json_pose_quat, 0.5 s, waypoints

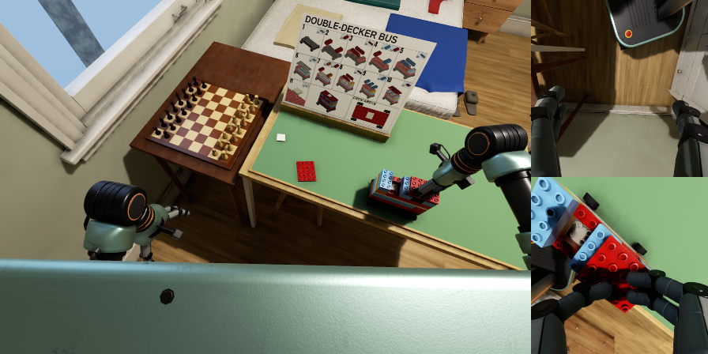R 408 -455 138, -1 -1 -100, 42 -91 0, 15, tips 0 -17 129, 12 15 130, -12 15 130. L 258 257 152, 0 0 -100, -93 36 0, 126, tips 0 75 145, 12 -74 147, -12 -74 147. Base. Camera 114 1 772, 46 1 -89, 2 -100 0
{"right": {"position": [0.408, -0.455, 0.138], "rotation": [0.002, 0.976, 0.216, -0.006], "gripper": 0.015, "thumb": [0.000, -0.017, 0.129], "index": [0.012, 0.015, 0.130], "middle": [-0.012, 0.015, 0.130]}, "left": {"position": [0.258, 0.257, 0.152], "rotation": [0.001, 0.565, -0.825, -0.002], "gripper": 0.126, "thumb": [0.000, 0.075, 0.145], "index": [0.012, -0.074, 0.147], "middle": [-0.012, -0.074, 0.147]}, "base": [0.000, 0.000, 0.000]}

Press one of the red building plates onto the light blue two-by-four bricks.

{"right": {"position": [0.407, -0.455, 0.128], "gripper": 0.000, "thumb": [0.000, -0.012, 0.127], "index": [0.012, 0.013, 0.129], "middle": [-0.012, 0.013, 0.129]}}
